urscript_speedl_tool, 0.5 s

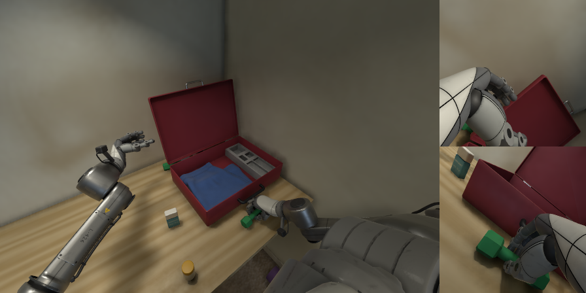R 151 703 469, -18 97 17, -68 -25 70, 14, tips 17 43 133, 24 73 135, 6 74 135, -11 74 131. L -281 379 583, 68 2 74, 73 -11 -67, 59, tips 12 -13 134, 25 -88 135, 6 -89 136, -11 -89 131. Base. Head -41 36. Camera 1525, 0 58 81, 100 0 0

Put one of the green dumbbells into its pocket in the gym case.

speedl(in_tool([0.002, -0.002, -0.030, 0.00, 0.00, 0.00]), a=5) # right
rq_move(254) # right
set_thumb([-0.003, 0.000, 0.000]) # right
set_index([0.000, 0.000, 0.000]) # right
set_middle([0.000, 0.000, 0.000]) # right
set_ring([0.000, 0.000, 0.000]) # right
speedl(in_tool([-0.001, -0.001, 0.001, 0.00, 0.00, 0.00]), a=5) # left
rq_move(109) # left
set_thumb([0.000, 0.000, 0.000]) # left
set_index([0.000, 0.000, 0.000]) # left
set_middle([0.000, 0.000, 0.000]) # left
set_ring([0.000, 0.000, 0.000]) # left
set_base([0.000, 0.000, 0.000])
set_head([0.00, 0.00])
